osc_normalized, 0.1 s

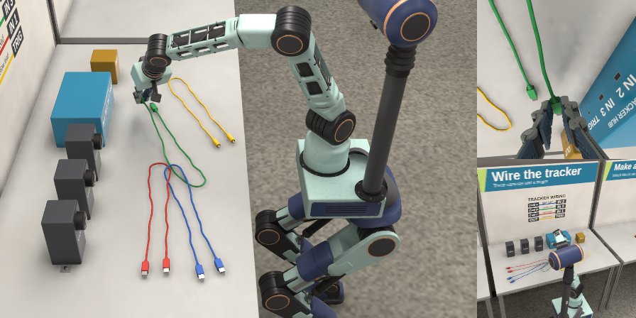R 572 -151 949, 27 -48 -84, 88 48 1, 15. Base. Camera 365 1360 1988, -4 -76 -65, -100 4 2

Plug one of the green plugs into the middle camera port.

[-0.014, 0.093, 0.104, 0.002, 0.003, 0.081, 1.00, 0.000, 0.000, 0.000]
